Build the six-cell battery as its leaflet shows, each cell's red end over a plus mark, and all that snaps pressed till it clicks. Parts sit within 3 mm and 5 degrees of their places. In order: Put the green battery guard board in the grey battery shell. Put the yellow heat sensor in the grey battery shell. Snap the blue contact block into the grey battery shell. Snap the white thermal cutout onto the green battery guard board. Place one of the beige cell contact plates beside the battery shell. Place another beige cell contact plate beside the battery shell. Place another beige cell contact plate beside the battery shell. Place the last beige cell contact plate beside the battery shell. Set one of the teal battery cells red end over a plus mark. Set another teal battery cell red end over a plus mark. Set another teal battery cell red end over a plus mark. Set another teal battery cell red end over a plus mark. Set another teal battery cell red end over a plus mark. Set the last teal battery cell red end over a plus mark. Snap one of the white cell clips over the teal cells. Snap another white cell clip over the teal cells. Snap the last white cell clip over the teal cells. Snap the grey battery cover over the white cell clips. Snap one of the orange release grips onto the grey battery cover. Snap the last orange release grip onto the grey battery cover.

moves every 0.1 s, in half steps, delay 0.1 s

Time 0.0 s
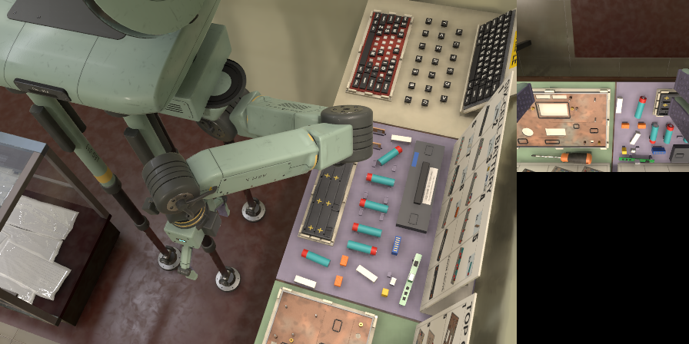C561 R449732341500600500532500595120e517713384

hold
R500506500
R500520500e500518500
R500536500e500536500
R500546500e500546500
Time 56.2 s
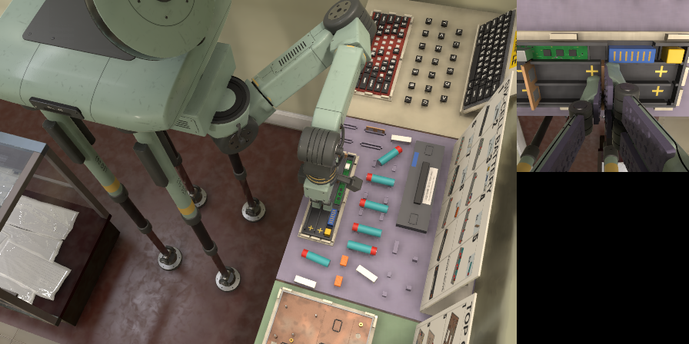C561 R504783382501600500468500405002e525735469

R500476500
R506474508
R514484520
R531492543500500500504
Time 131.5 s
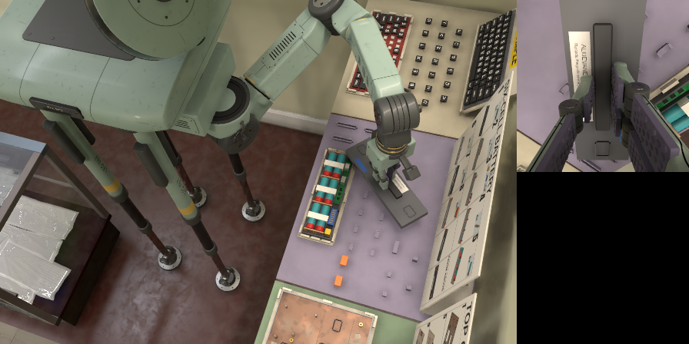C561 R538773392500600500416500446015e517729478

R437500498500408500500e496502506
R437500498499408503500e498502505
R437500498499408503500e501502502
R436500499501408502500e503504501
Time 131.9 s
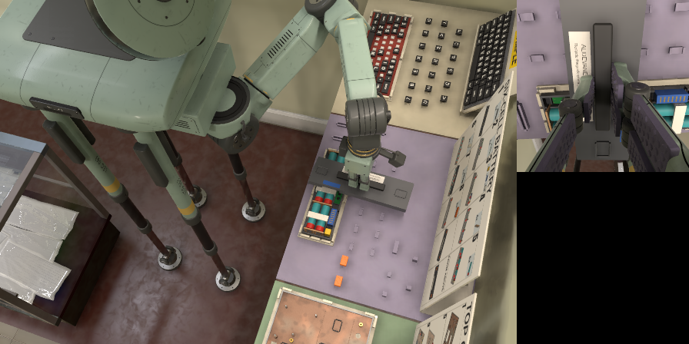C561 R524773391500600500470500405015e515728480

R440500499501410502500e505504496
R444500497500408500500e505502496
R462500498500408500500e495490498
R482500499499410503500e494492501
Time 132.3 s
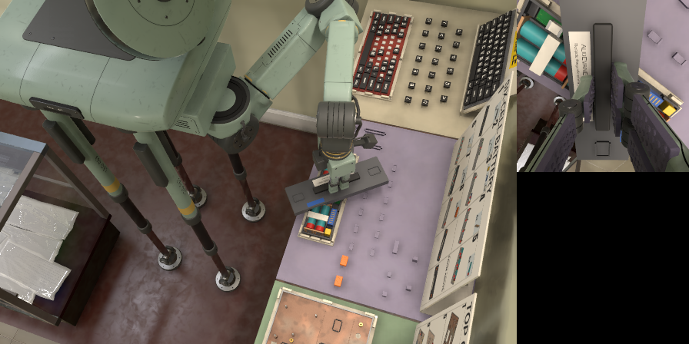C561 R510773390501600500546500411015e515728479

R496498500499410503500e485480505
R500500500500418500500
R500504500500440500500e470468507
R500506500500462500500e493496503
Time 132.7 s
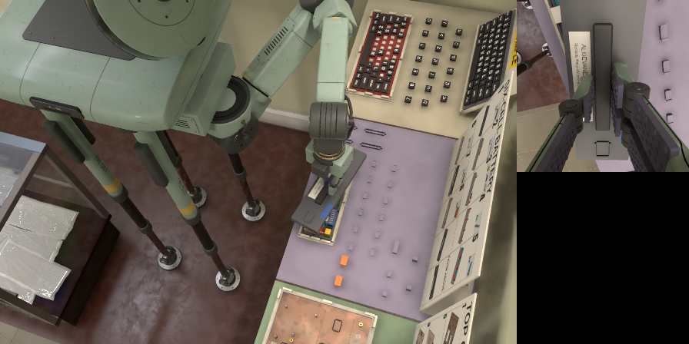C561 R509773390500600500590500456015e510722480

R500506500500482500500e511514499
R500506500e517520499
R500504500500500500500e511512499
Re504504500
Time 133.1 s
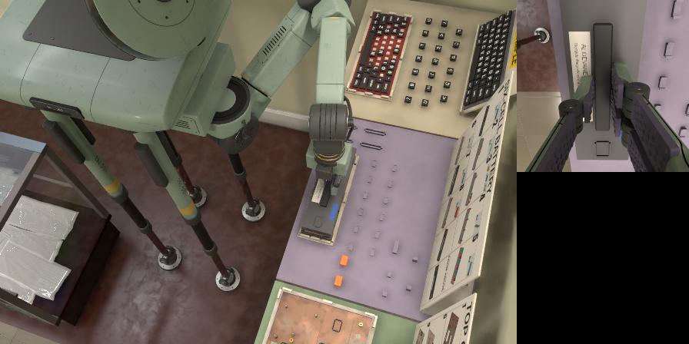C561 R509775390500600500595500467015e512725480

hold
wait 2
R497500499
R497500497
R497504499
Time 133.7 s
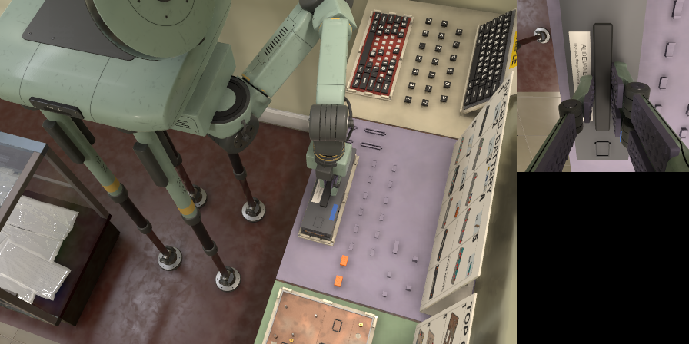C561 R508775390500600500595500467015e513724480

R500510500
R500512500
R500510500
R500510500
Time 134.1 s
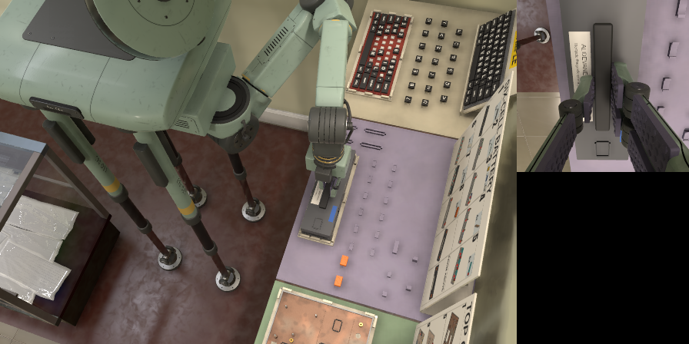C561 R508776390500600500594500467015e513725480

R500512500
R500512500
R500508500
R499504498
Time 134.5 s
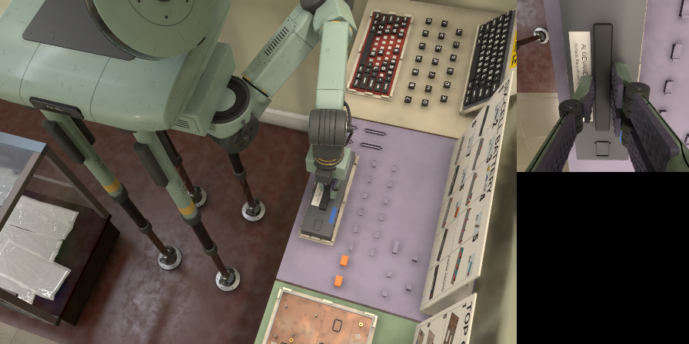C561 R508778390500600500595500467015e513725480

R499502498
hold
hold
R500500500
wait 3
R499500498500500500515
R500500500500500500505
hold
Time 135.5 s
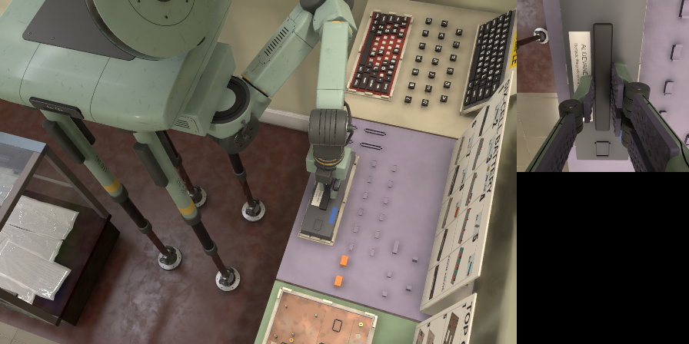C561 R508778390500600500595500467017e513725480

R500500500
R500496500
R499484498
R500476496500502500500
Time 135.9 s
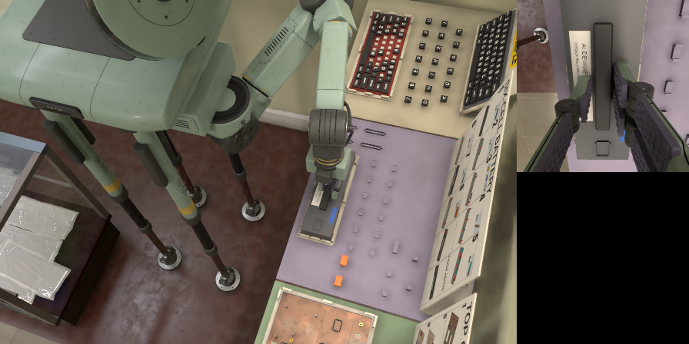C561 R508778390500600500595500467020e513725480

R500482487500514500500
R502492475500532500510
R504498456500558500500e548520447
R506500436500576500500e562528423
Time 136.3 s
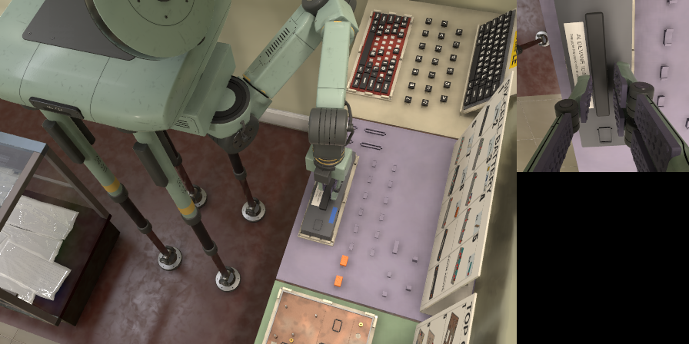C561 R509774386500600500587500451020e518726474

R508502417500588500500e563528403
R510500410499590498500e556528395
R508500406499592498500e550532392
R508504406500590500500e541534391
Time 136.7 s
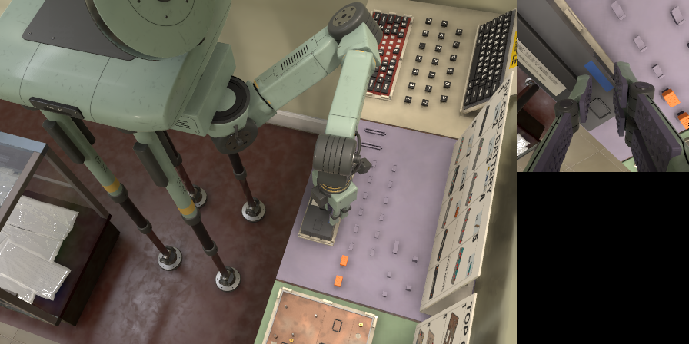C561 R511774368500600500539500408026e531733451

R508512415498588501500
R505518434497578499500
R504520456497556499500
R504518474499534498500
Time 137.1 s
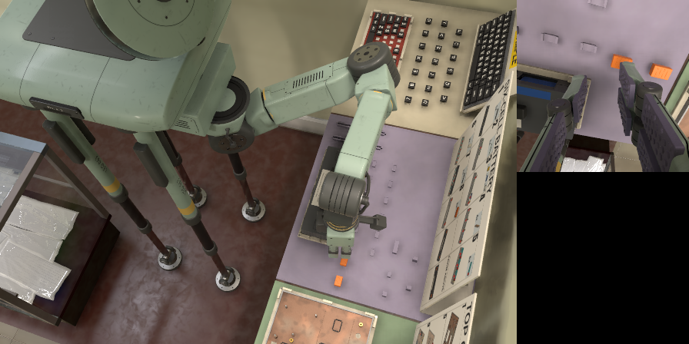C561 R512777352499600501479501402030e536740435

R501510488499516498500
hold
hold
hold
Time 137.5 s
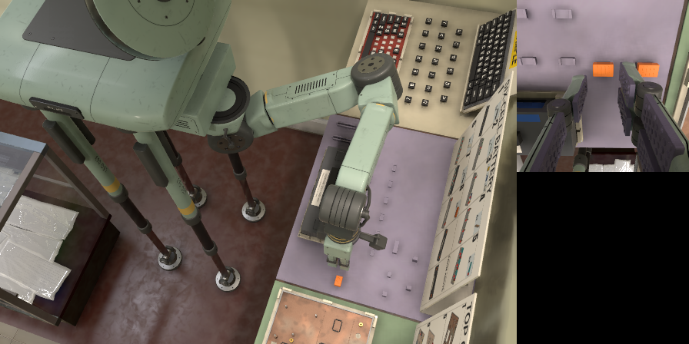C561 R512779349500600501468501405030e537741433

R502516499498502501500
R502528499
R503526501
R500516500
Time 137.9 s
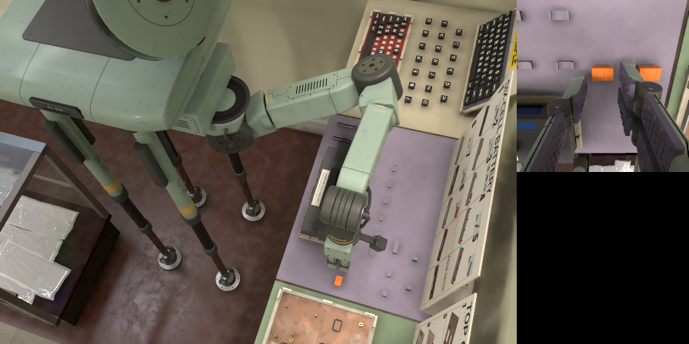C561 R513783349500600500467500406030e538743434

R500508500
hold
hold
R500500500
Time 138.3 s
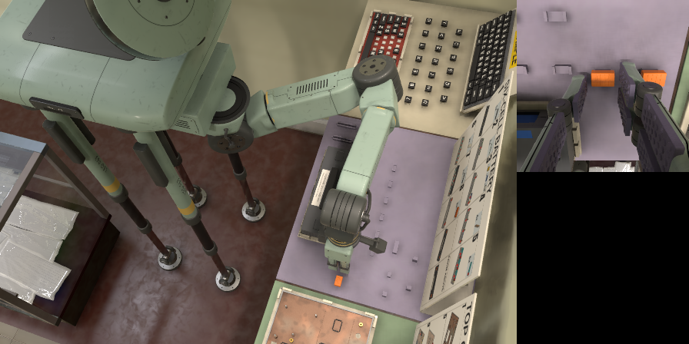C561 R513784349500600500467500406030e538743434

R500500500500500500482
hold
hold
hold
hold
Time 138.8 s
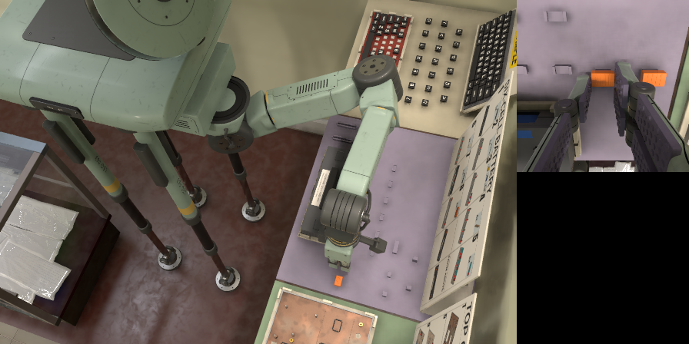C561 R513784349500600500467500406021e538743434

hold
R500498500
R500482500
R499464503
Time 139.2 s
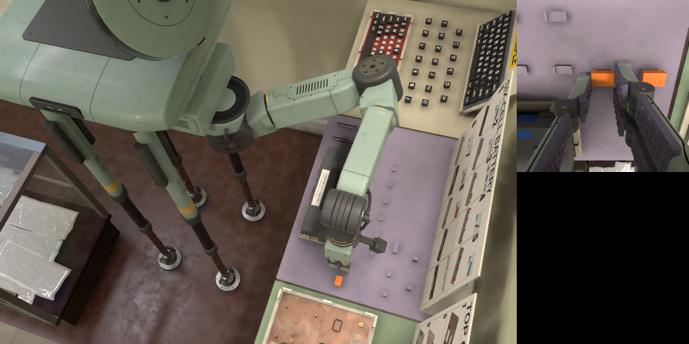C561 R513784349500600500467500406021e538743434

R488452517e494482505
R475450538e494482520
R457468566
R444490585
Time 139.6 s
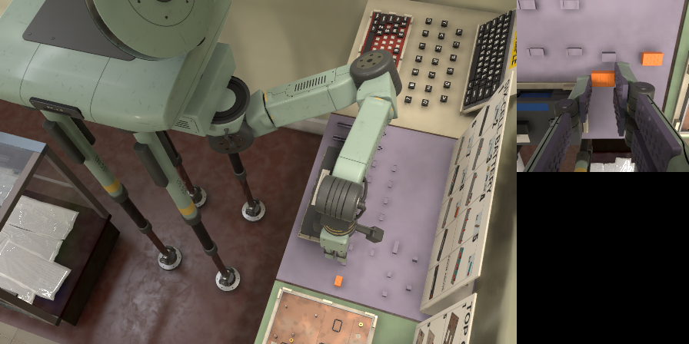C561 R510775353500600499467499406021e536740436

R453506574
R469510552
R484512523
R494512507503500501500e495492509
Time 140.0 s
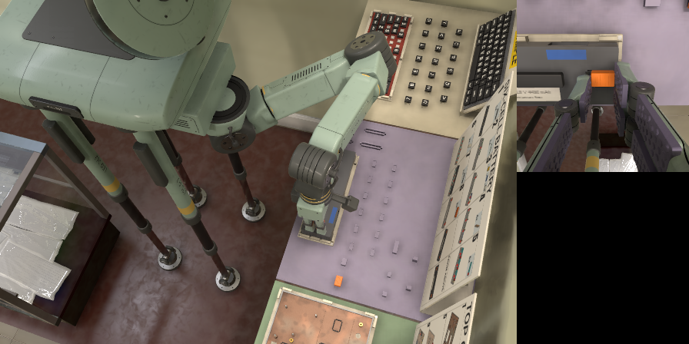C561 R500775369500600499467499406021e535740448

R500508500e494488507
R500502500
hold
hold
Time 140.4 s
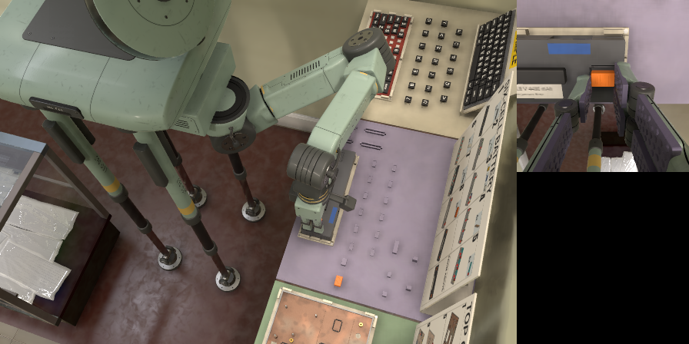C561 R499776369500600500467500406021e534738449

R500500500498500501500
R500502500496500502500
R500506500496500502500
R500510500
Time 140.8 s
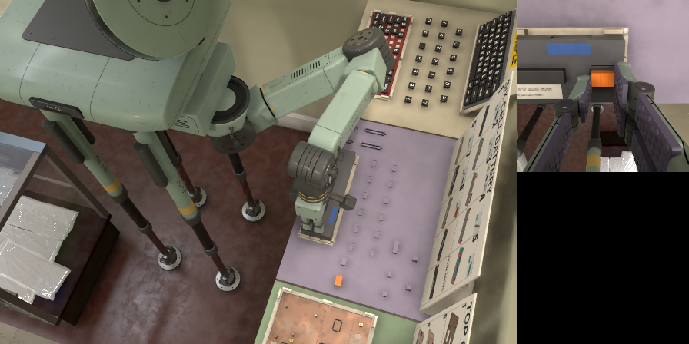C561 R499777369499600498467498406021e534739450

R500512500498500501500
R500510500
R500506500
R500502500
R500502500500500500500
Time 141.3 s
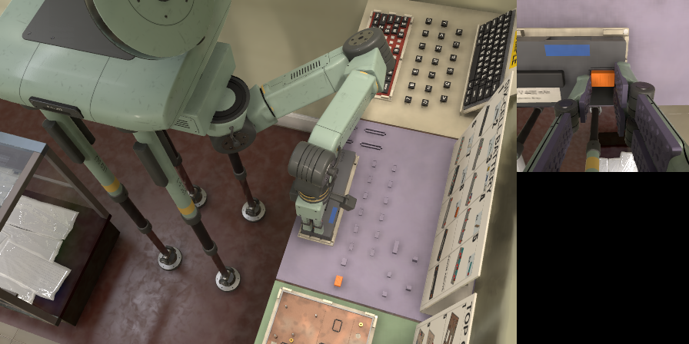C561 R500778369499600498467497406021e534740451

hold
hold
R500502500500500500514
R500502500500500500506
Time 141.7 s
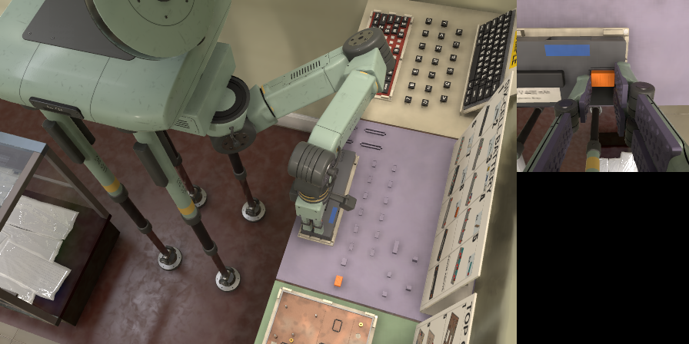C561 R499778369499600498467498406022e534740451

hold
hold
R500494500
R500482500
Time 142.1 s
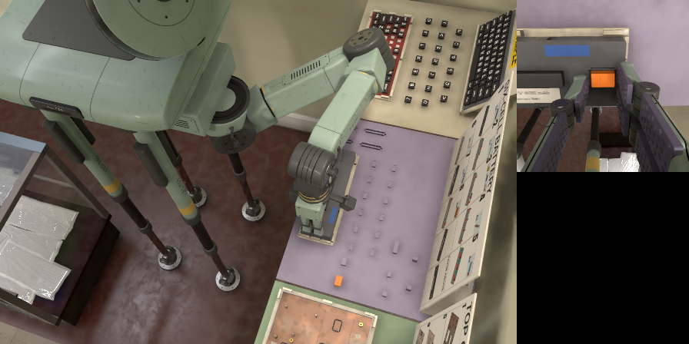C561 R499778369499600498467497406027e534740451

R501478497500506500500
R502486490500518500500
R507496477500538500495e504500476
R511500462502562499500e505494463
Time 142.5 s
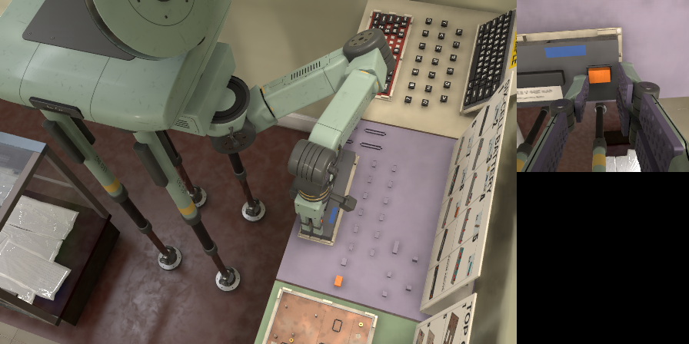C561 R500774367499600498454497411027e535739448

R515500447502580499500e505492449
R520500434502586499500e506496436
R525500425499590498500e507508424
R526500422499592498500e501498429
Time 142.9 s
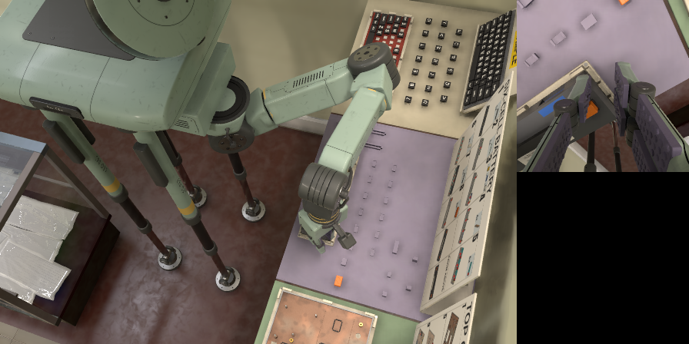C561 R505774353498600500410499457022e536739434

R522504428499590498500e500502436
R518512439498588496500e497500451
R514520454499572498500e498502468
R510522469497552499500e502510479
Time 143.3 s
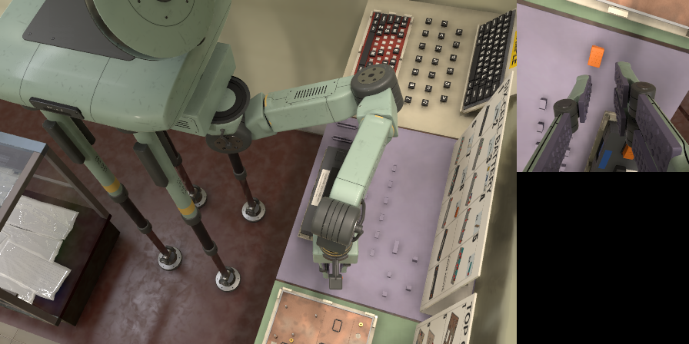C561 R509777340500600501402499518022e536739422

R505518482497532499500e504516489
R502510495
hold
hold
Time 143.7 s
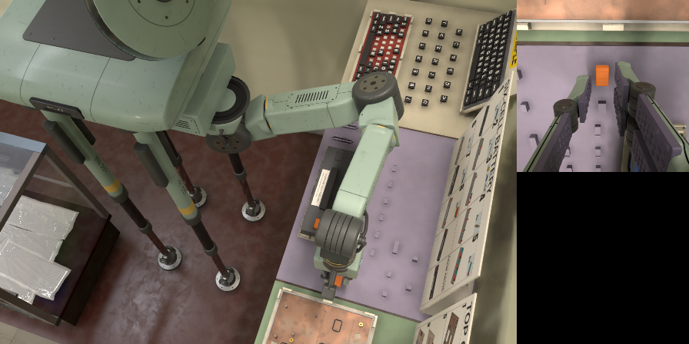C561 R510779337500600500405500532022e536741421

R500514500500502500500
R501528497500504500500
R501526497
R500516500
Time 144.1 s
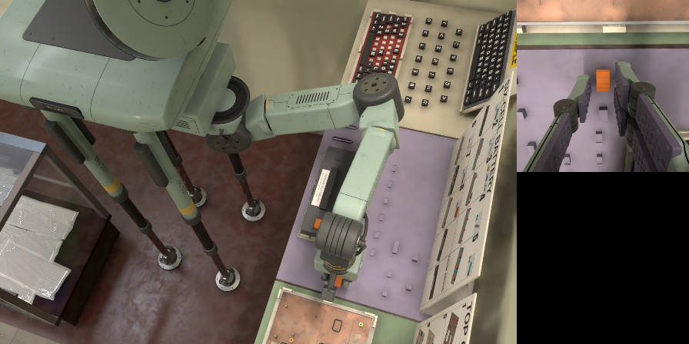C561 R510783337500600500406500534022e537742421

R500508500
R500504500
hold
hold
R500500500500500500485
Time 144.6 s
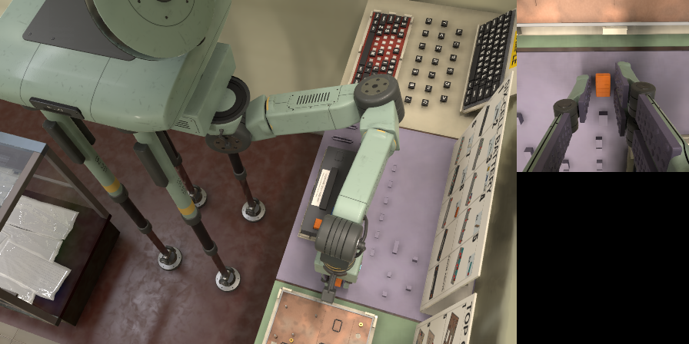C561 R510785337500600500406500534022e537743421

hold
hold
hold
hold
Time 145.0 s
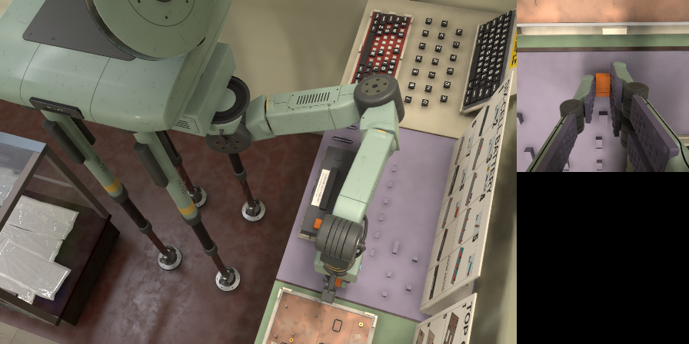C561 R510785337500600500406500534014e537743421

hold
R500496500
R500482500
R499464503
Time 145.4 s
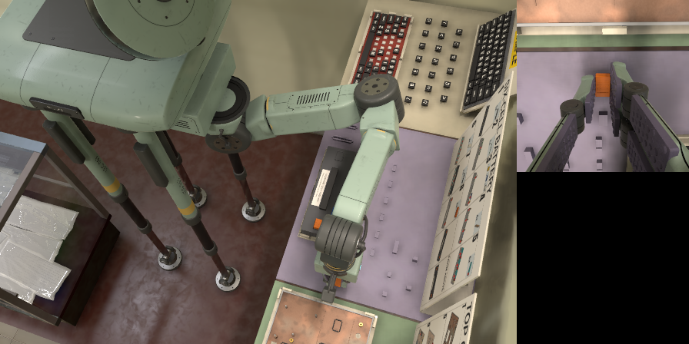C561 R510784337500600500406500534013e537743421

R501452517
R504452538
R507470569
R510490599e495480605
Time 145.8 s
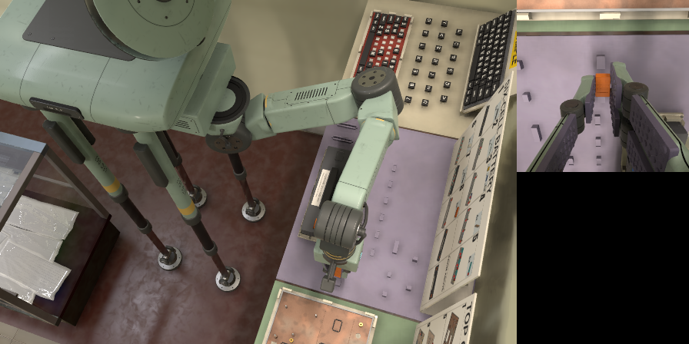C561 R510774343500600500406500534013e536739429

R511498616e489486626
R512498627e486508629
R512502627e469504635
R512502627e455500637
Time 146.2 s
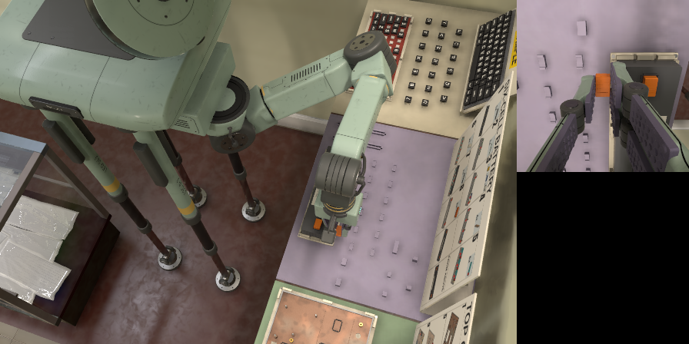C561 R512774365501600499406501533013e534738449

R511500625e438496634
R513500624e428502632
R511500620e416502624
R511502611e407500610
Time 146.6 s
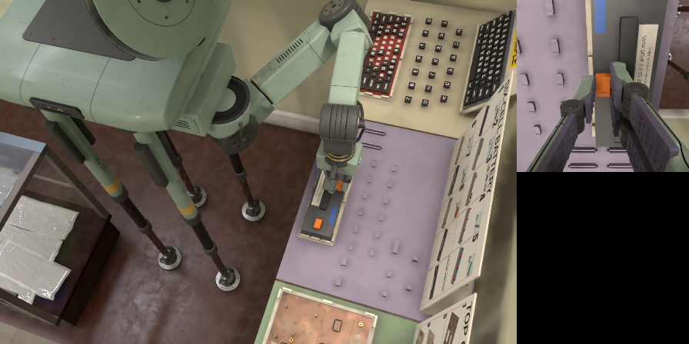C561 R515774396501600499406501534013e516739486

R507506583503498501500e420496580
R505510550e451502547
R504512523e479506523
R501510508
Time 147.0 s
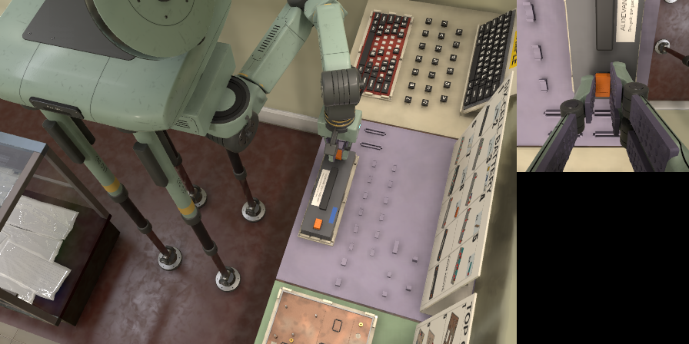C561 R516775412500600500405500533013e504739498

R500506500
hold
hold
hold
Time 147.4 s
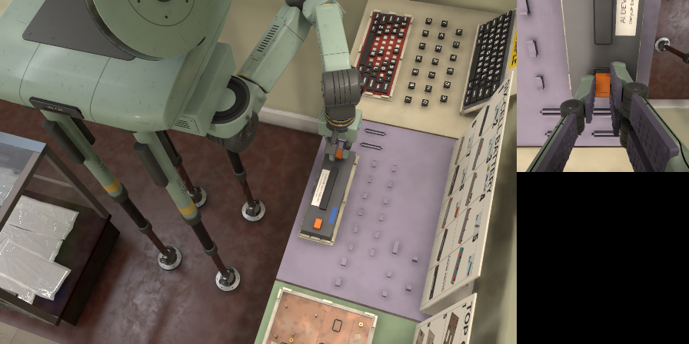C561 R516776412500600500406500533013e504740498

R500500500499500503500
R499502498501500506500
R501504497503500507500
R502508499
R500510500
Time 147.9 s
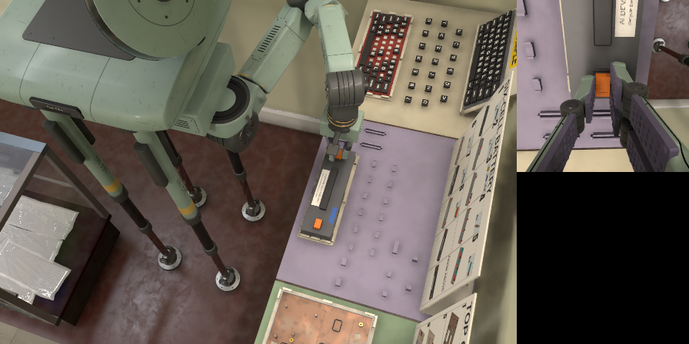C561 R516777412496600502406496533013e505740497

R498510501
hold
R500502500
hold
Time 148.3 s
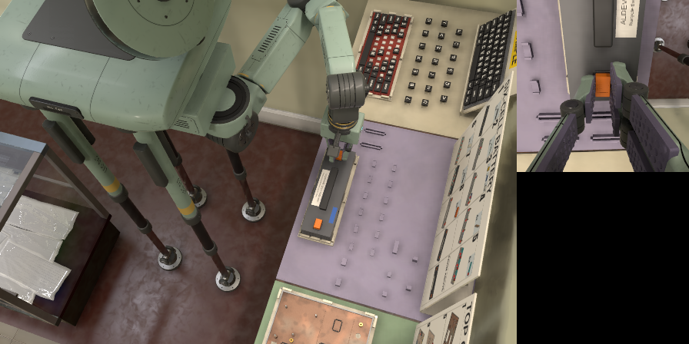C561 R516778412496600502406496533013e505740497

hold
R500500500498500501514
R500500500498500501505
R500500500500500500500
hold
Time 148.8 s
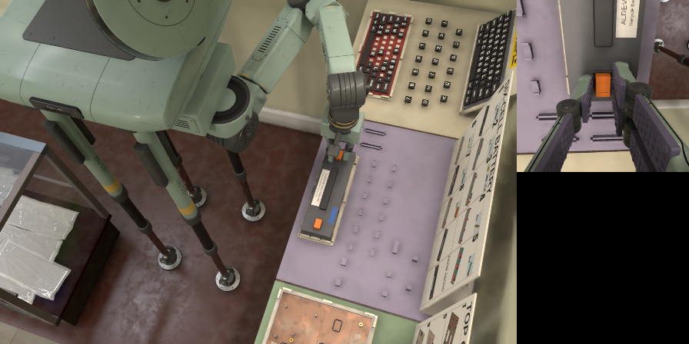C561 R516778412496600501406496533018e505740497

R500496500
R500480500
R498456496
R497426488
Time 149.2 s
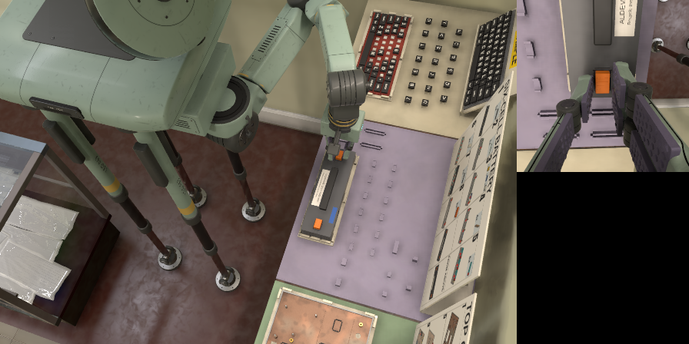C561 R516773411496600501406496533018e505738496

R493414479499500498540
R489416466498500496540
R486434460500500496540
R489464466500500496540
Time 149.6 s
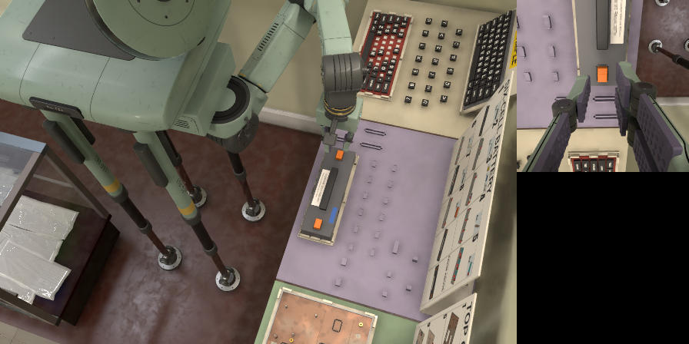C561 R514756405499600501406499533032e506727489

R492488477498500496540
R498498490497500499540
R499500498
R500500500
